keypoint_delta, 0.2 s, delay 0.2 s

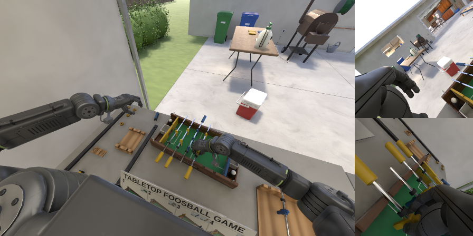R 110 607 286, 4 100 7, -88 1 47, 9, tips 13 28 105, 21 50 105, 5 50 105, -9 36 47, -18 35 43. L -194 391 405, 27 91 30, -61 41 -68, 35, tips 13 -16 104, 20 -63 106, 5 -63 105, -8 -33 56, -18 -33 50. Base. Camera 681, 0 75 66, 100 0 0

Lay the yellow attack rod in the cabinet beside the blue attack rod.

R500497499504501498496501502t500497500i500503500m500503501r500499500l500500500 L500500500503498503498501497t500499500i500500500l500500500 B500500500
